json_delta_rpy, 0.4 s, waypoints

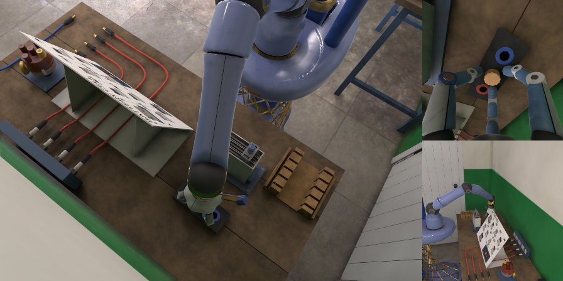R 605 120 850, 0 0 -100, 100 -7 0, 43, tips 0 -29 147, 26 15 147, -25 15 146. Base. Camera 758 193 1629, -37 -19 -91, -58 81 7

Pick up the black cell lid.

{"arm": {"position": {"x": -1.2, "y": 0.6, "z": 0.8}, "grip": 0.20, "thumb": {"thumb_x": 0.0, "thumb_y": 8.7, "thumb_z": 0.0}, "index": {"index_x": -8.2, "index_y": -4.8, "index_z": 0.1}, "middle": {"middle_x": 6.3, "middle_y": -3.2, "middle_z": 0.1}}, "base": {"forward": 0.0, "left": 0.2, "turn_left": 0.0}}
